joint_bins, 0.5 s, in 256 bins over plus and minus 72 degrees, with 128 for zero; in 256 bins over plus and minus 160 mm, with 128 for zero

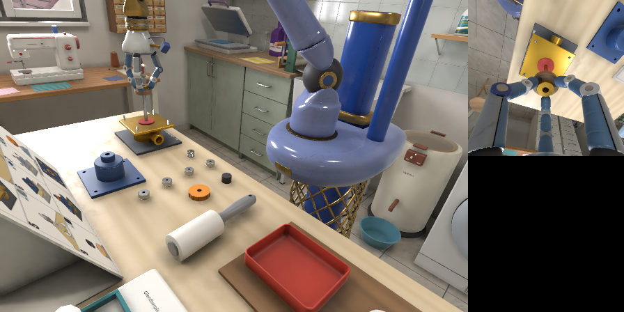R joints 40 31 -3 79 2 70 -36, 449 -348 178, 0 0 -100, 99 -12 0, 33, tips 0 -23 147, 22 12 147, -22 12 147. Torso joints 558. Base. Camera 801 448 410, -60 -64 -48, -75 65 6

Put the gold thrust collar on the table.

128 128 128 129 128 126 128 33 128 128 128 128 128 128 128 128 128 128 128 128 128
